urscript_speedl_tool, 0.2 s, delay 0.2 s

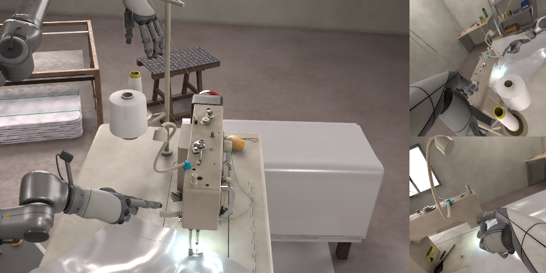R -139 784 942, 37 57 73, 89 1 -46, 0, tips 27 86 102, 31 119 131, 6 43 76, -10 41 63. L -162 560 1356, 0 100 0, -67 0 74, 104, tips 9 10 133, 25 -112 135, 6 -113 135, -11 -113 131. Camera 936, 2 53 85, 100 -5 0

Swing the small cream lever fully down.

speedl(in_tool([-0.017, -0.001, 0.016, 0.00, 0.00, 0.00]), a=5) # right
rq_move(255) # right
set_thumb([0.000, 0.000, 0.000]) # right
set_index([0.000, 0.000, 0.000]) # right
set_middle([0.000, 0.000, 0.000]) # right
set_ring([0.000, 0.000, 0.000]) # right
speedl(in_tool([0.000, 0.000, 0.000, 0.00, 0.00, 0.00]), a=5) # left
rq_move(0) # left
set_thumb([0.000, 0.000, 0.000]) # left
set_index([0.000, 0.000, 0.000]) # left
set_middle([0.000, 0.000, 0.000]) # left
set_ring([0.000, 0.000, 0.000]) # left
